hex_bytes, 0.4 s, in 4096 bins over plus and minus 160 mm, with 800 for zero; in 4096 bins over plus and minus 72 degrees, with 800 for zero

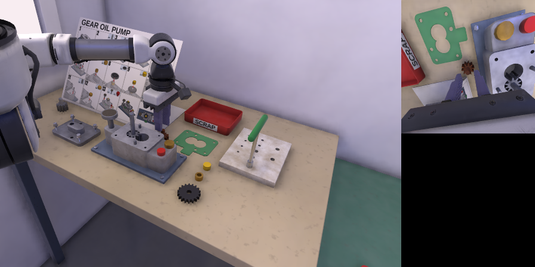R -81 451 672, -1 100 0, -46 0 -89, 28. Base. Camera 517, 4 58 81, 100 -7 0

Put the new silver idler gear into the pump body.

5238845F1800800800BF0800800800
